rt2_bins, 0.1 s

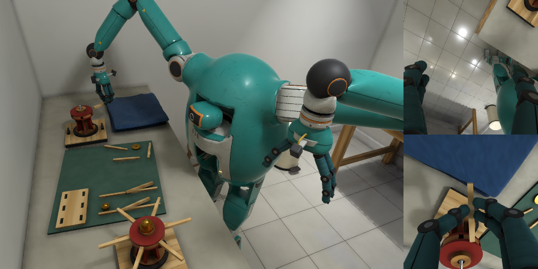R 162 -611 146, 0 8 -100, -11 99 8, 3, tips 0 -10 145, 12 10 146, -12 10 147. L 271 368 367, 0 0 -100, 0 -100 0, 126, tips 0 75 145, 12 -74 147, -12 -74 147. Base. Camera 769 502 792, -63 -53 -57, -66 75 4

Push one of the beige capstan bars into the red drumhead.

0 127 127 126 128 129 124 255 128 128 128 128 128 128 128 128 128 128 128 128 128 128 128 0 128 128 128 128 128 128 128 128 128 128 128 128
